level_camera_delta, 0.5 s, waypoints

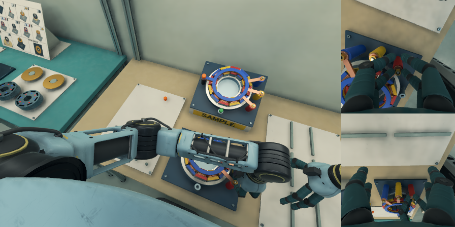R 379 544 98, -24 97 10, -38 0 -92, 112, tips 19 -66 132, 19 66 131, -19 66 131, -19 -66 131. L 234 563 101, 8 100 0, -7 0 -100, 8, tips 19 12 131, 19 -12 131, -19 -14 132, -19 14 132. Base. Camera 1531, 0 83 55, 100 0 0

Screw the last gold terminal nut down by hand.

R500500500t500500500i500500500m500500500r500499500 L497502493500553499501t500500500i500500500m500504498r500496499 B500500500
